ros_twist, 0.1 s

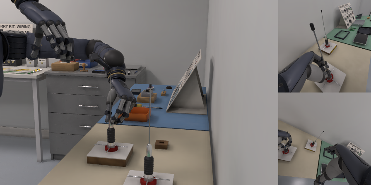R 510 -60 348, 0 0 -100, 100 0 0, 96, tips 15 -12 123, 21 106 124, 4 106 125, -13 107 122, -28 104 102. L 566 143 126, -14 -41 -90, -95 30 1, 5, tips 23 -34 124, 23 -56 125, 5 -53 123, -9 -40 58, -21 -41 52. Camera 1081 -709 450, -43 87 -23, 89 45 1

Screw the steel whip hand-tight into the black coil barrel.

right_twist: {linear: {x: 0.000, y: 0.001, z: 0.000}, angular: {x: 0.00, y: 0.00, z: 0.00}}
right_gripper: {position: 0.096}
right_thumb: {thumb_x: 0.000, thumb_y: 0.000, thumb_z: 0.000}
right_index: {index_x: 0.000, index_y: 0.000, index_z: 0.000}
right_middle: {middle_x: 0.000, middle_y: 0.000, middle_z: 0.000}
right_ring: {ring_x: 0.000, ring_y: 0.000, ring_z: 0.000}
right_little: {little_x: 0.000, little_y: 0.000, little_z: 0.000}
left_twist: {linear: {x: -0.001, y: -0.007, z: 0.006}, angular: {x: 0.00, y: -0.02, z: -0.66}}
left_gripper: {position: 0.000}
left_thumb: {thumb_x: -0.011, thumb_y: -0.010, thumb_z: 0.000}
left_index: {index_x: 0.000, index_y: 0.000, index_z: 0.000}
left_middle: {middle_x: 0.006, middle_y: -0.013, middle_z: 0.010}
left_ring: {ring_x: -0.010, ring_y: -0.007, ring_z: -0.005}
left_little: {little_x: -0.003, little_y: -0.009, little_z: -0.010}
